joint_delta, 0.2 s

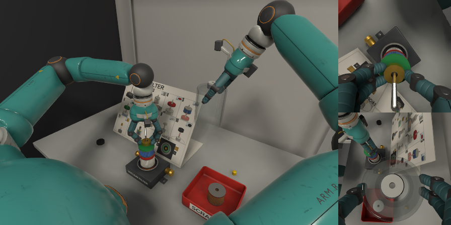R joints 117 66 -56 82 122 -94 57, 518 -122 337, 3 50 -87, 100 -5 1, 82, tips 0 -53 145, 12 47 147, -12 46 147. L joints 117 54 -73 112 -74 92 -144, 413 65 154, 0 0 -100, -66 75 0, 25, tips 0 22 146, 12 -21 146, -12 -19 146. Torso joints 427. Base. Camera 0 -261 563, 76 43 -50, 49 -87 0

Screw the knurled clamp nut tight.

R499500500500500500500485t500520499i500485499m500484499 L510500487496508492625504t500502500i500496500m500496500 B500500500
